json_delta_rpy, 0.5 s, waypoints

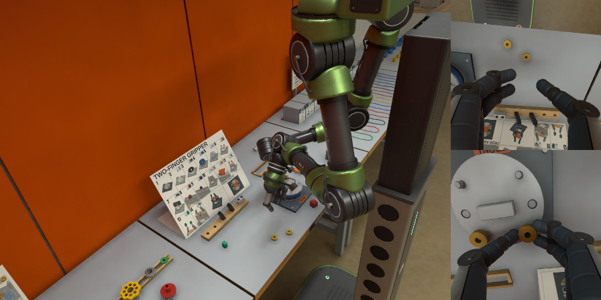R 374 -23 874, 1 1 -100, 5 100 1, 16, tips 0 -16 145, 12 17 146, -12 16 146. L 241 199 991, 0 0 -100, 0 100 0, 27, tips 0 23 145, 12 -21 146, -12 -22 147. Base. Camera -293 983 1883, 57 -60 -56, -76 -64 -10

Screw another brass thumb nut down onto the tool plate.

{"right": {"position": {"x": -1.3, "y": 1.5, "z": 0.0}, "rotation": {"roll": 0.2, "pitch": 0.5, "yaw": -72.2}, "grip": 0.01, "thumb": {"thumb_x": 0.0, "thumb_y": 7.4, "thumb_z": -3.0}, "index": {"index_x": 0.0, "index_y": -7.2, "index_z": -2.3}, "middle": {"middle_x": 0.0, "middle_y": -5.4, "middle_z": -2.1}}, "left": {"position": {"x": -0.1, "y": -0.4, "z": 0.1}, "rotation": {"roll": 0.0, "pitch": 0.2, "yaw": -0.1}, "thumb": {"thumb_x": 0.0, "thumb_y": 0.1, "thumb_z": 0.0}, "index": {"index_x": 0.0, "index_y": -0.1, "index_z": -0.1}}, "base": {"forward": 0.1, "left": 0.1, "turn_left": 0.0}}
